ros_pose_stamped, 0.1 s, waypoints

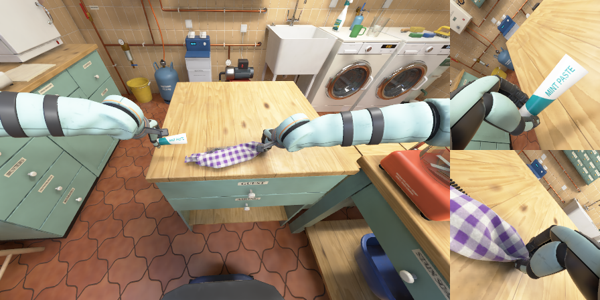R 567 -174 836, 3 0 -100, 100 0 3, 0, tips 13 36 103, 17 48 105, 3 50 105. L 578 199 873, 0 0 -100, -99 -13 0, 17, tips 14 -25 104, 18 -54 105, 3 -56 105. Base. Head -3 34. Camera 218 -4 1247, 65 -4 -76, -5 -100 1
right_pose: {position: {x: 0.5670, y: -0.1740, z: 0.8361}, orientation: {x: 0.706, y: 0.708, z: 0.012, w: 0.012}}
right_gripper: {position: 0.0002}
right_thumb: {thumb_x: 0.0131, thumb_y: 0.0362, thumb_z: 0.1031}
right_index: {index_x: 0.0169, index_y: 0.0484, index_z: 0.1054}
right_middle: {middle_x: 0.0034, middle_y: 0.0495, middle_z: 0.1047}
left_pose: {position: {x: 0.5781, y: 0.1992, z: 0.8731}, orientation: {x: 0.750, y: -0.661, z: 0.001, w: 0.000}}
left_gripper: {position: 0.0174}
left_thumb: {thumb_x: 0.0137, thumb_y: -0.0251, thumb_z: 0.1040}
left_index: {index_x: 0.0176, index_y: -0.0539, index_z: 0.1052}
left_middle: {middle_x: 0.0033, middle_y: -0.0563, middle_z: 0.1053}
base: {forward: 0.0000, left: 0.0000, turn_left: 0.000}
head: {pan: -0.052, tilt: 0.600}

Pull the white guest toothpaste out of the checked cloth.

right_pose: {position: {x: 0.5671, y: -0.1741, z: 0.8355}, orientation: {x: 0.705, y: 0.709, z: 0.010, w: 0.010}}
right_gripper: {position: 0.0000}
right_thumb: {thumb_x: 0.0147, thumb_y: 0.0478, thumb_z: 0.0983}
right_index: {index_x: 0.0165, index_y: 0.0375, index_z: 0.1013}
right_middle: {middle_x: 0.0037, middle_y: 0.0461, middle_z: 0.1033}
left_pose: {position: {x: 0.6121, y: 0.1953, z: 0.8713}, orientation: {x: 0.758, y: -0.653, z: 0.003, w: -0.001}}
left_gripper: {position: 0.0034}
left_thumb: {thumb_x: 0.0150, thumb_y: -0.0395, thumb_z: 0.0992}
left_index: {index_x: 0.0176, index_y: -0.0440, index_z: 0.1021}
left_middle: {middle_x: 0.0036, middle_y: -0.0509, middle_z: 0.1031}
base: {forward: 0.0008, left: 0.0003, turn_left: 0.000}
head: {pan: -0.052, tilt: 0.602}
